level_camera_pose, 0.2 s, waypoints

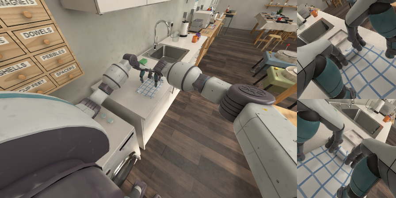R 75 566 702, -6 100 4, 24 -2 97, 70, tips 21 13 153, 30 103 155, 6 103 155. L -22 573 755, 7 100 -4, -73 2 -69, 70, tips 21 -13 153, 30 -103 154, 6 -103 154. Head 33 49. Camera 1534, 0 75 66, 100 0 0
R519642426494600504524498597070t500500500i500500500m500500500 L495643439507600496427502431070t500500500i500500500m500500500 E500500

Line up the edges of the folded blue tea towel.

R519646426494600504524498597070 L495647440507600496427502431070 E500501
